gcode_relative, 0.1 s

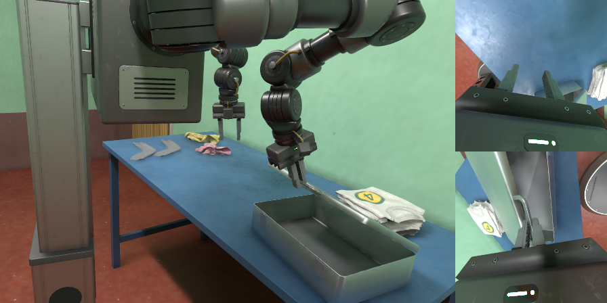R 422 -108 234, 40 3 -92, -91 -6 -40, 8. L 424 331 233, 14 3 -99, 87 -48 11, 50. Base. Camera -77 -765 541, 39 87 -29, 92 -39 8

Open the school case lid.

T1 G91 G1 X6.9 Y0.4 Z9.4 A0.0 B0.0 C0.0 S6.0
